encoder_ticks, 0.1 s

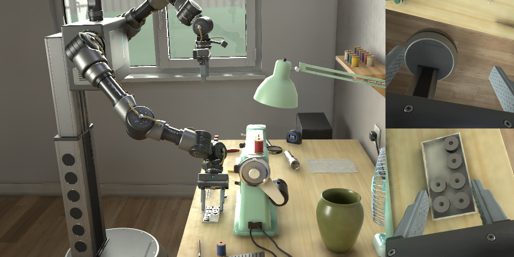R joints 40 25 -41 47 -35 -82 143, 573 -487 17, -1 -64 -77, -100 1 0, 55. L joints 128 -19 -130 76 -44 46 -169, 521 -81 412, 0 0 -100, 0 -100 0, 110. Torso joints 831. Camera 732 -1972 791, -14 94 -30, 99 13 -5
2499,2338,1577,2587,1647,1114,3680,55,3505,1836,571,2915,1548,2576,130,110,831

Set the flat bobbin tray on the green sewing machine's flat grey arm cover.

2490,2344,1601,2616,1629,1090,3683,44,3506,1836,572,2916,1548,2576,130,110,831
